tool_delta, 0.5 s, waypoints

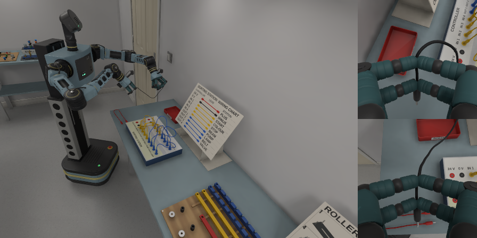R -257 632 1198, 57 77 29, 47 -1 -88, 0, tips 19 -5 109, 19 7 109, -19 5 110, -19 -7 109. L -70 632 1256, 47 76 -44, -67 -1 -74, 0, tips 19 5 109, 19 -6 109, -19 -6 108, -19 6 108. Base. Camera 862, 5 58 81, 100 -9 0

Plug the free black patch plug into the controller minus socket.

R495508495501501501500t500507495i500489491m500490491r500510492 L505510503501499501501t500494495i500509493m500509493r500491493 B495423493
